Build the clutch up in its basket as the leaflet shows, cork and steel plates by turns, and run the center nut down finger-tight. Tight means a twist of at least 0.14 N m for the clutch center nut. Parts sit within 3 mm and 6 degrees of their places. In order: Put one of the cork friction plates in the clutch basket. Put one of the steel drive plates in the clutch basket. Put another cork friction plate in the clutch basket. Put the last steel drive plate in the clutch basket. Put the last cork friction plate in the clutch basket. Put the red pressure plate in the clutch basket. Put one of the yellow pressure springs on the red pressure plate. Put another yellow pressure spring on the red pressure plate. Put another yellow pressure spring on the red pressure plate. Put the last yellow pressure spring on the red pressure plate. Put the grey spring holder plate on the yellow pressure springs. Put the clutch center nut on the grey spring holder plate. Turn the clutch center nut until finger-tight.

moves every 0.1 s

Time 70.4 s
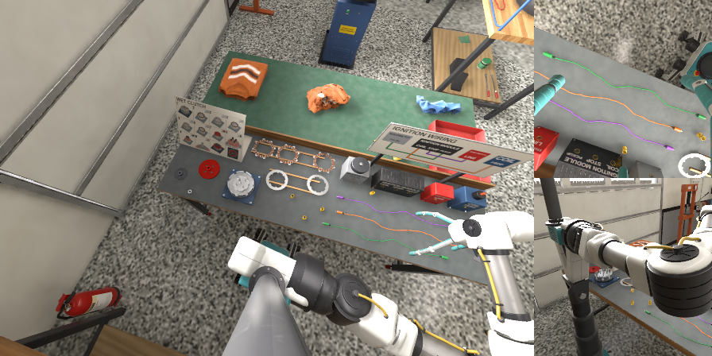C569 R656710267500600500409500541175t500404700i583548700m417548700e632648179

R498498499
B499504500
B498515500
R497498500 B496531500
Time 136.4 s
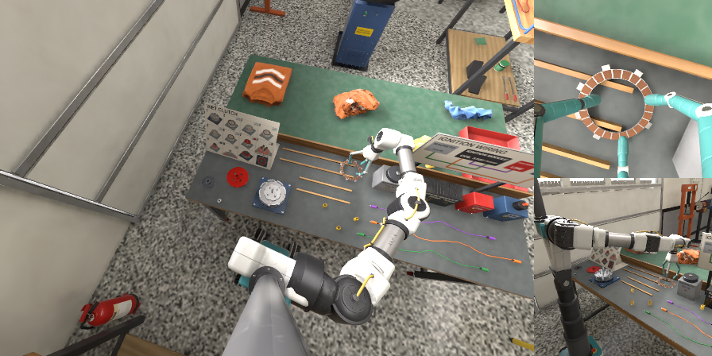C569 R627767372493600499586505448075t500456700i538522700m462522699e618674286

R486487498501503495500t500483500i515509500m485508500
R486489498501503495500t500483500i515509500m485508500
R489491498501502496500i511506500m489506500
R491493498
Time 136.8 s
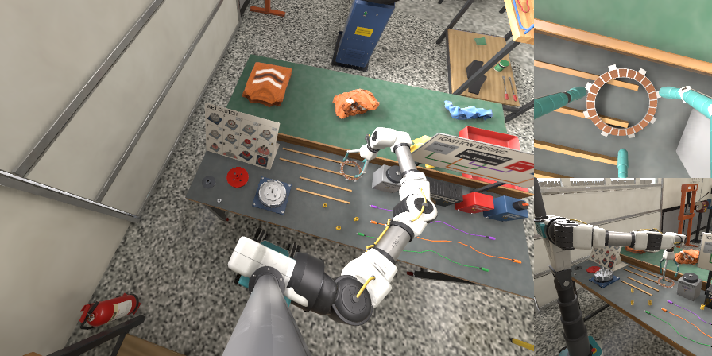C569 R624765372498600500584502446114t500436700i555532700m445532700e620671284

hold
hold
R497498499
hold
hold
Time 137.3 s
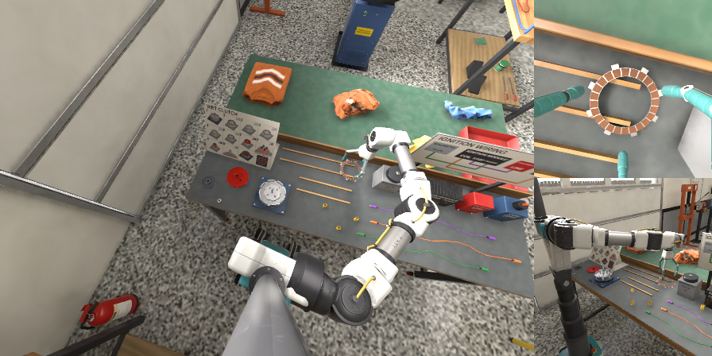C569 R622764371499600500584501446121t500433700i558534700m442534700e621671283

hold
hold
hold
R498498499
R498497499
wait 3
R500503499500500501500
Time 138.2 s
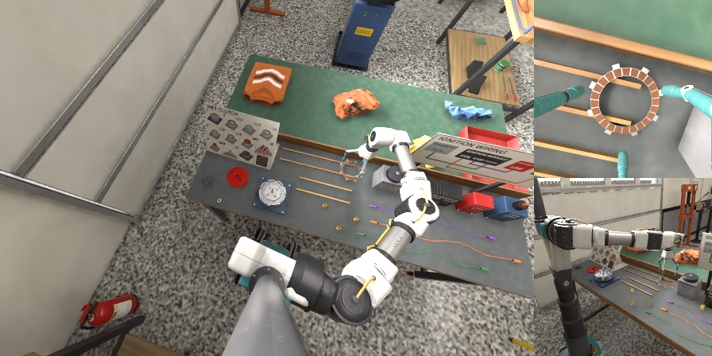C569 R622763371499600500584501446121t500433700i558534700m442534700e621670283

R502509499501500503500
R503517498501500505500
R503524498501500506500
R502526499501500506500
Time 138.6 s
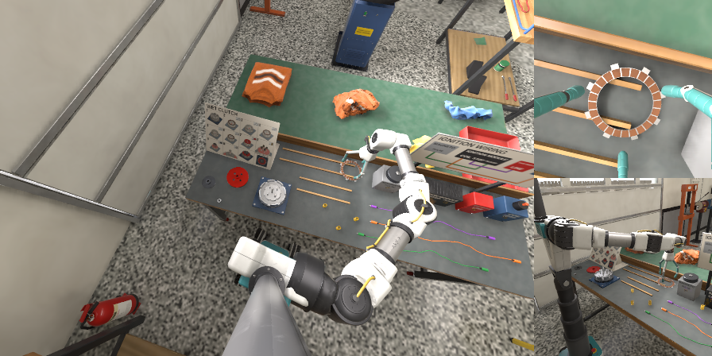C569 R623767371495600501584504446121t500433700i558534700m442534700e620673283

R500525500502500505500
R498520499
R498514499501501502500
R498509499
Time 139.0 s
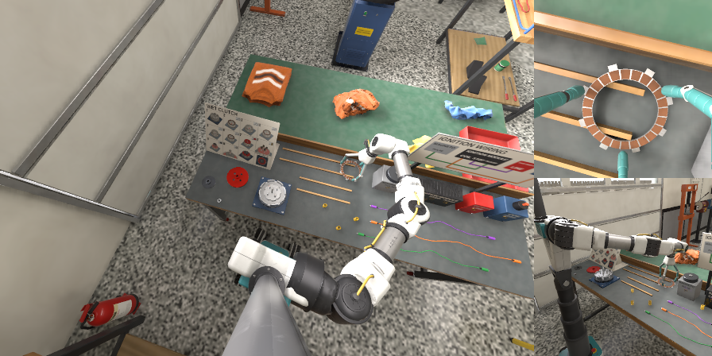C569 R623775371491600502584509446121t500433700i558534700m442534700e619678283

R498506500
R498504499
hold
Ri499500500m501500500
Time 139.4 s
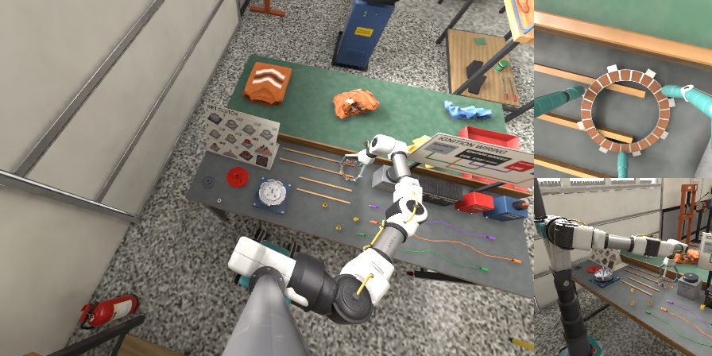C569 R623776372490599503583510445122t500433700i559534700m441534699e618679284

hold
Rm501499500
hold
Rt500502500i497499500m503498500
R498502499t500505500i496498500m505497500
hold
Rt500505500i495497500m506497501
Rt500505500m506497501
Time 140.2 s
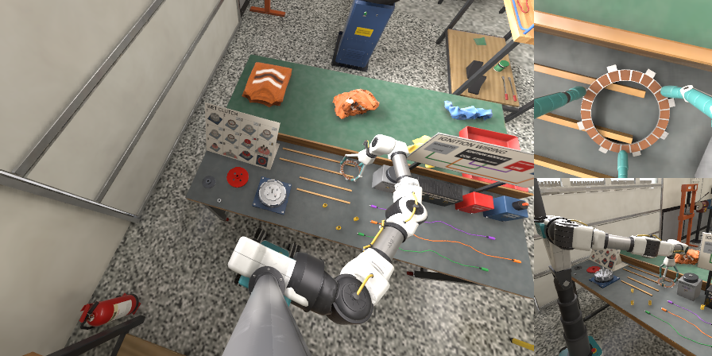C569 R623776372490599503583510445117t500435699i557533699m444533699e618679284

Rt500501500i495497500
Ri495497500
Rm501499500
Rt500508501i491495501m509495501
Rt500520500i476487500m524487500
Rt500531498i463479496m538479496
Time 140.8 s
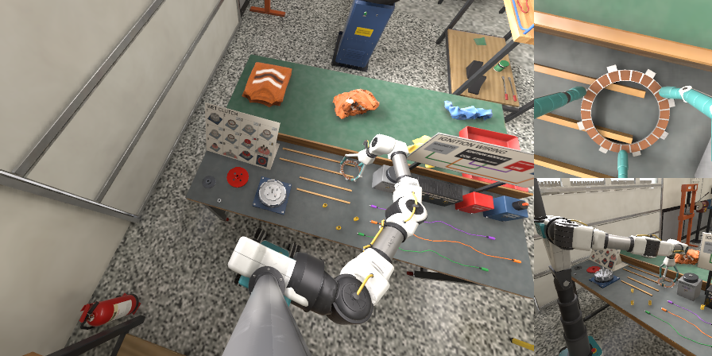C569 R623776372490599502583510445116t500436699i555532699m444533699e618679285

Rt500533497i459476495m541476495
hold
Rt500531498i461477496m539477496
R498497498t500529499i464478497m537478497
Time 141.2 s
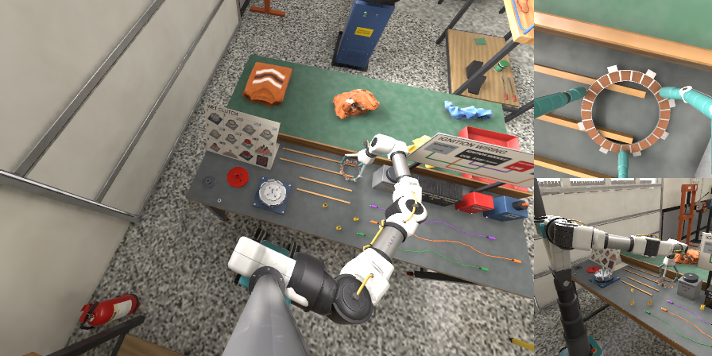C569 R623776372490600502583509445115t500436699i555532699m444533699e618679285

R497492498t500527499i466480497m535479497
R491484496t500526499i467480497m533480498
R483476494t500525499i468481497m532481498
R470471490500498500500t500524499i469481497m531481498
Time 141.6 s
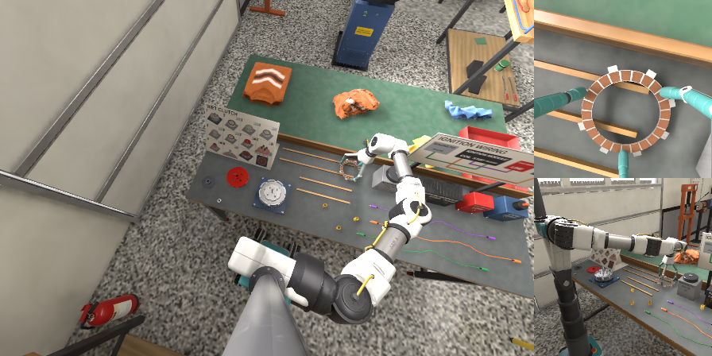C569 R620772370490599502583509445115t500437699i555533699m444533699e620677282

R458470486500497499500
R445472482500496499500i470482498m530481498
R436474479500495498500
R431476477500495499500
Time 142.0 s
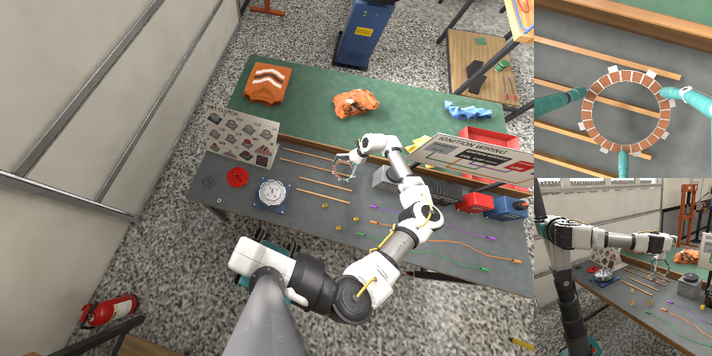C569 R604764366492600503585508449115t500437699i555533699m444533699e624672278

R428478476499495499500
R428479476499496499500
R427480476499496499500
R427480476499495499500
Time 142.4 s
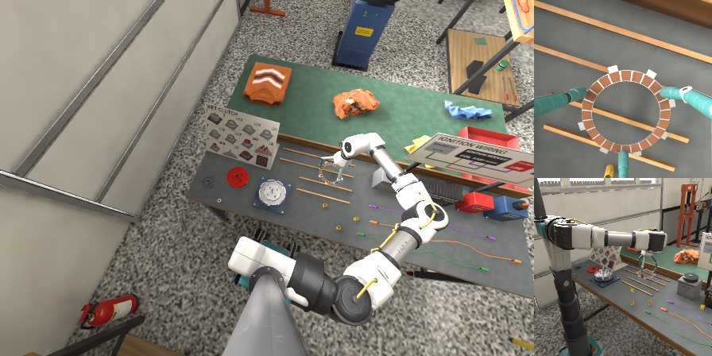C569 R583758359493600502588507453115t500437699i555533699m444533699e625669278

R427480476499495499500t500523499i471482498m529482498
R427480476499495499500e488489518
R427481476499495499500e485490521
R428480476499495498500
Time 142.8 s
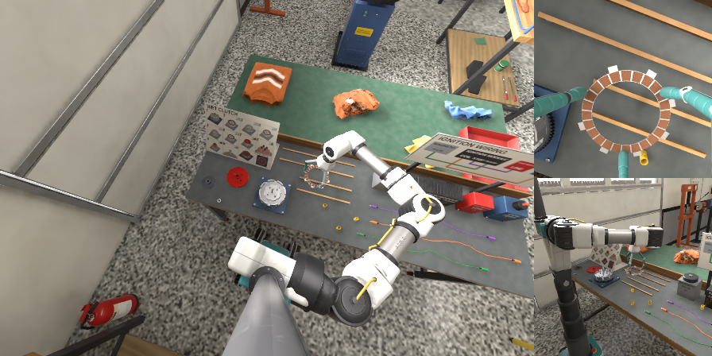C569 R561752352495600501590505457115t500437699i555533699m444533699e622666283

R427480475
R427480475500496499500
R427480476500496499500
R427481476500495499500
